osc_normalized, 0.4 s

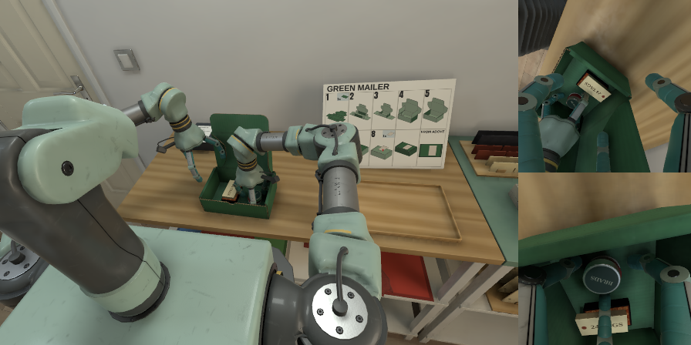R 508 26 818, 0 1 -100, -72 69 1, 67, tips 0 -42 147, 37 20 147, -35 20 147. L 525 183 945, 0 -17 -99, 39 91 -16, 117, tips 0 66 147, 57 -33 147, -56 -36 147. Base. Camera -69 -185 1506, 70 21 -69, 19 -98 -11

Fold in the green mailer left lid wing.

[0.002, -0.002, -0.001, 0.000, 0.000, 0.000, -0.02, 0.000, 0.000, 0.000, -0.006, 0.009, 0.004, -0.006, 0.000, 0.000, 0.115, -0.099, -0.019, 0.004, 0.034, 0.177, -0.68, 0.000, 0.000, 0.000, 0.000, 0.000, 0.000, -0.013, 0.012, -0.002, 0.000, 0.000, 0.000]
